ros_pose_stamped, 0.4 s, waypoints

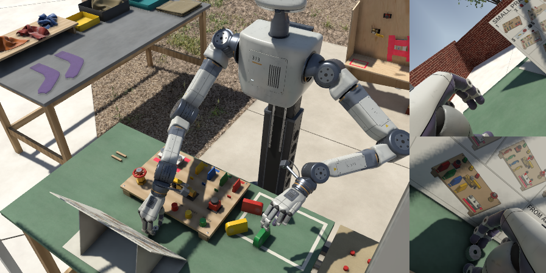R 729 -115 855, 1 0 -100, 100 0 1, 30, tips 15 25 124, 24 69 125, 6 70 125, -10 41 66, -22 39 60. L 590 275 1007, 48 -12 -87, -84 21 -50, 41, tips 15 -19 124, 24 -75 126, 7 -74 125, -10 -40 66, -22 -39 60. Base. Camera 1294 532 2013, -61 -44 -65, -57 82 -3
right_pose: {position: {x: 0.7294, y: -0.1154, z: 0.8548}, orientation: {x: 0.707, y: 0.707, z: 0.003, w: 0.001}}
right_gripper: {position: 0.0299}
right_thumb: {thumb_x: 0.0150, thumb_y: 0.0249, thumb_z: 0.1242}
right_index: {index_x: 0.0236, index_y: 0.0695, index_z: 0.1250}
right_middle: {middle_x: 0.0063, middle_y: 0.0701, middle_z: 0.1253}
right_ring: {ring_x: -0.0099, ring_y: 0.0406, ring_z: 0.0658}
right_little: {little_x: -0.0215, little_y: 0.0393, little_z: 0.0596}
left_pose: {position: {x: 0.5901, y: 0.2746, z: 1.0073}, orientation: {x: -0.596, y: 0.761, z: -0.202, w: 0.160}}
left_gripper: {position: 0.0408}
left_thumb: {thumb_x: 0.0153, thumb_y: -0.0188, thumb_z: 0.1245}
left_index: {index_x: 0.0236, index_y: -0.0746, index_z: 0.1255}
left_middle: {middle_x: 0.0065, middle_y: -0.0745, middle_z: 0.1254}
left_ring: {ring_x: -0.0100, ring_y: -0.0403, ring_z: 0.0659}
left_little: {little_x: -0.0217, little_y: -0.0387, little_z: 0.0599}
base: {forward: 0.0000, left: 0.0000, turn_left: 0.000}

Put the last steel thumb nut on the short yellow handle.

right_pose: {position: {x: 0.7294, y: -0.1156, z: 0.8542}, orientation: {x: 0.707, y: 0.707, z: 0.003, w: 0.001}}
right_gripper: {position: 0.0170}
right_thumb: {thumb_x: 0.0151, thumb_y: 0.0314, thumb_z: 0.1244}
right_index: {index_x: 0.0236, index_y: 0.0627, index_z: 0.1251}
right_middle: {middle_x: 0.0063, middle_y: 0.0614, middle_z: 0.1254}
right_ring: {ring_x: -0.0099, ring_y: 0.0406, ring_z: 0.0659}
right_little: {little_x: -0.0213, little_y: 0.0393, little_z: 0.0597}
left_pose: {position: {x: 0.5904, y: 0.2749, z: 1.0070}, orientation: {x: -0.596, y: 0.761, z: -0.202, w: 0.160}}
left_thumb: {thumb_x: 0.0153, thumb_y: -0.0185, thumb_z: 0.1245}
left_ring: {ring_x: -0.0101, ring_y: -0.0404, ring_z: 0.0656}
left_little: {little_x: -0.0214, little_y: -0.0387, little_z: 0.0599}
base: {forward: 0.0000, left: -0.0001, turn_left: -0.001}
